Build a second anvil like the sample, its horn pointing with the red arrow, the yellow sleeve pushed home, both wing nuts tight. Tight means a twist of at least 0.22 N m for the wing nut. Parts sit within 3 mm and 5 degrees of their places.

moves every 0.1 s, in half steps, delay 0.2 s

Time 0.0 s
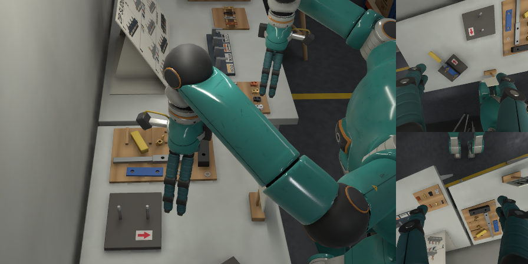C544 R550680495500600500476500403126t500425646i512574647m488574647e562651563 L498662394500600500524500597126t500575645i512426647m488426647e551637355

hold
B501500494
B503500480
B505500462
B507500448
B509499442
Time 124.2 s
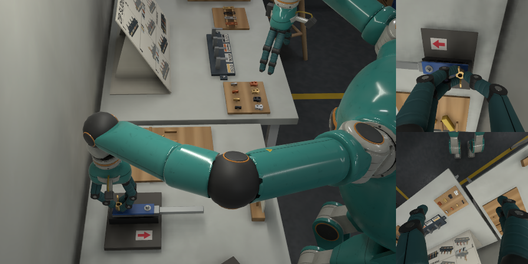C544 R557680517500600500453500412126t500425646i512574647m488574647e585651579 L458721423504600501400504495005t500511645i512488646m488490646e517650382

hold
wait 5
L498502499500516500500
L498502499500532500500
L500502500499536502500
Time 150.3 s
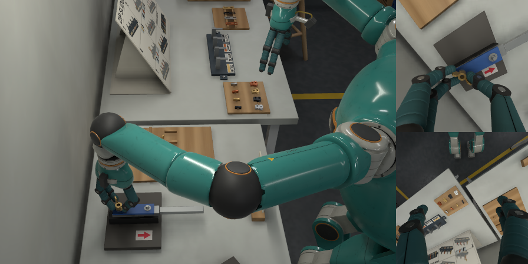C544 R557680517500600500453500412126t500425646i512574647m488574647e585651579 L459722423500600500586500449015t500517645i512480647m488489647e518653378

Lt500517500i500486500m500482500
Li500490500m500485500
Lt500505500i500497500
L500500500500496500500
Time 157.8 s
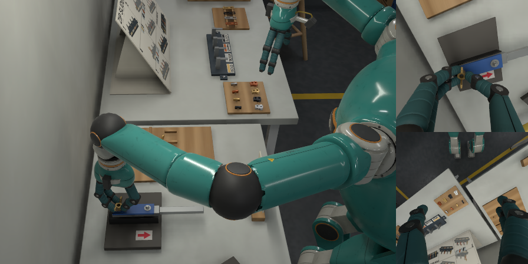C544 R557679517500600500453500412126t500425646i512574647m488574647e585651579 L459722423500600500589500454005t500513645i512492647m488492646e518653378

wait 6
Lt500490496i500508497m500506498
Lt500498499i500502499m500501499
Lt500501500i500499500m500499500
Lt500502500i500497500m500498500
Lt500503500i500496500m500496500
Lt500504500i500493500m500493500
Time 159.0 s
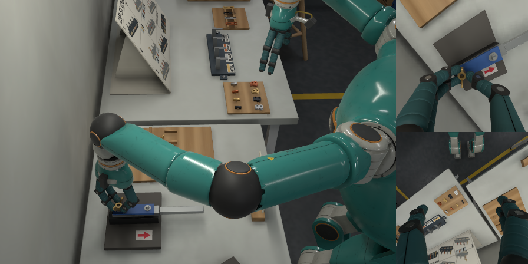C544 R557680517500600500453500412126t500425646i512574647m488574647e585651579 L459722423500600500586500449009t500516646i512490647m488490646e518653378

Lt500514499i500484500m500485500
Lt500515500i500482500m500483501
Lt500510500
hold
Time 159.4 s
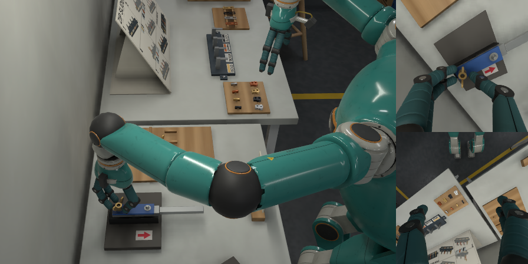C544 R557680517500600500453500412126t500425646i512574647m488574647e585651579 L459722423500600500586500450028t500525646i512480647m488480646e518653379

Lm500497500
hold
L500500500500486500500
L500500500500446500500
L500500500500410500500
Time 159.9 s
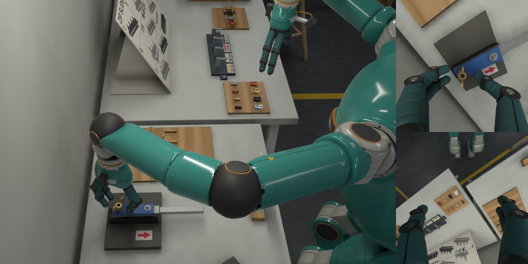C544 R557680517500600500453500412126t500425646i512574647m488574647e585651579 L459722423500600500587500451044t500532646i512469647m488470647e518653379

L500500500500396500500
L501500498500392500500e502492501
L501500498500392500500
L500498500499392502500
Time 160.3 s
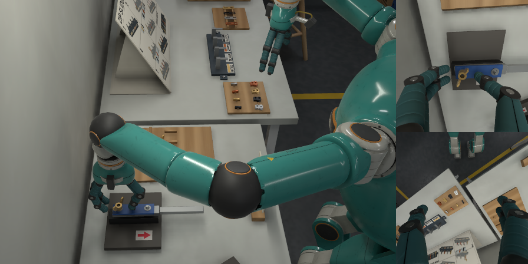C544 R557680517500600500453500412126t500425646i512574647m488574647e585651579 L459722423500600500599500516045t500532646i512469647m488470647e518653379

L500500500500392500500
L500500500500392500500
L500502500500392500500e501494503
L502500501500394500500
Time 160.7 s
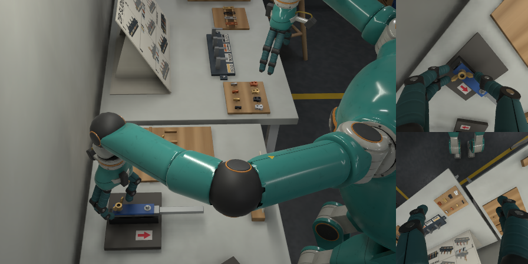C544 R557680517500600500453500412126t500425646i512574647m488574647e585651579 L459722423500600500564500577045t500532646i512469647m488470647e518653379

L502498501500394500500
L500500500500392500500
L500502500500392500500e501492503
L500500500500392500500
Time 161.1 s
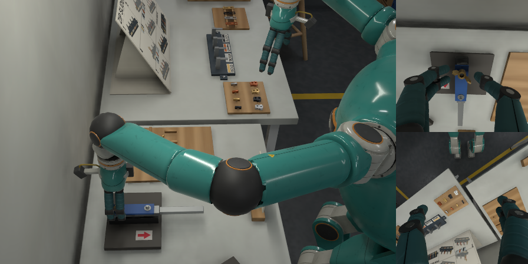C544 R557680517500600500453500412126t500425646i512574647m488574647e585651579 L459722423500600500487500599045t500532646i512469647m488470647e518652379

L500498500500392500500
L498500499500392500500
L498500499500392500500
L500500500500392500500e501492503
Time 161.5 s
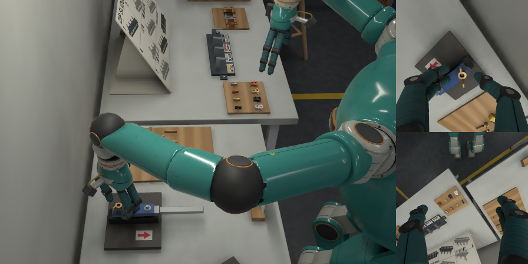C544 R557680517500600500453500412126t500425646i512574647m488574647e585651579 L459722423500600500418500558045t500532646i512469647m488470647e518651379

L500500500500394500500
L500498500500394500500
L500500500500392500500
L500500500500392500500e501490504
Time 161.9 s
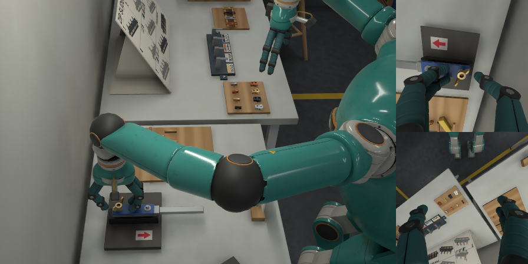C544 R557680517500600500453500412126t500425646i512574647m488574647e585651579 L459722423500600500402500479045t500532646i512469647m488470647e518650379

L500500500500394500500
L500500500500392500500
L501502498501392498500
L500500500500392500500
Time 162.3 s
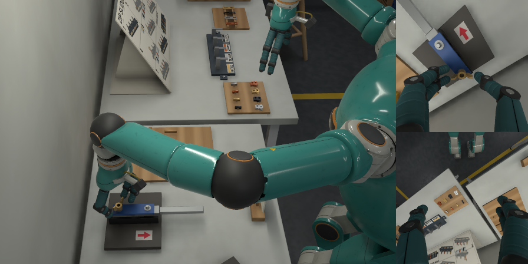C544 R557680517500600500453500412126t500425646i512574647m488574647e585651579 L459722423500600500457500410045t500532646i512469647m488470647e519649380

L500500500500392500500
L500500500500402500500e501492504
L500502500500430500500
L501500503500458500500
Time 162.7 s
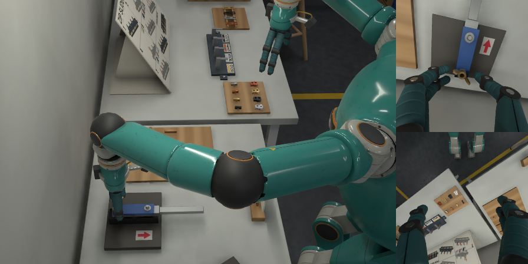C544 R557680517500600500453500412126t500425646i512574647m488574647e585651579 L459722423500600500537500407045t500532646i512469647m488470647e519648380

L502502501500480500500
hold
hold
Lt500494500i500506500m500506500
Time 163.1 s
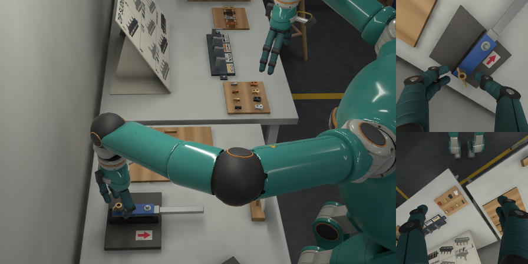C544 R557680517500600500453500412126t500425646i512574647m488574647e585651579 L459722423500600500561500421045t500532646i512469647m488470647e519648381

hold
Lt500494500i500506500m500506500
Lt500494500i500506500m500506500
Lt500495500i500506500m500506500
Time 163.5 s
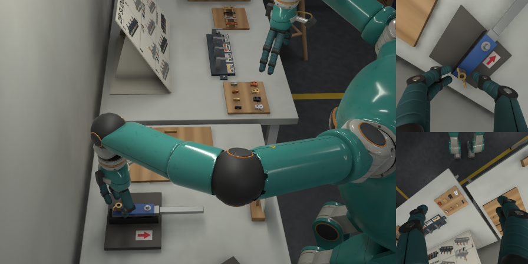C544 R557680517500600500453500412126t500425646i512574647m488574647e585651579 L459722423500600500561500421034t500526646i512475647m488475647e519648381

Lt500494500i500506500m500506500
Lt500495500i500506500m500506500
Lt500495500i500506500m500506500
Lt500495500i500506500m500506500
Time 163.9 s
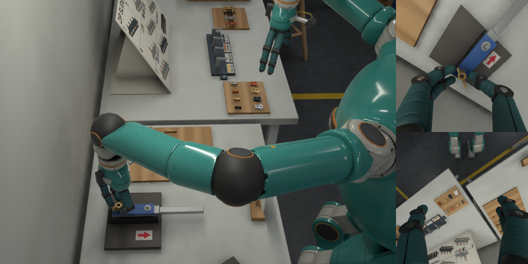C544 R557680517500600500453500412126t500425646i512574647m488574647e585651579 L459722423500600500561500421020t500519646i512482647m488482647e519648381

Lt500495500i500506500m500506500
Lt500495500i500506500m500506500
Lt500500499i500501499m500506499
Lt500500499m500506499
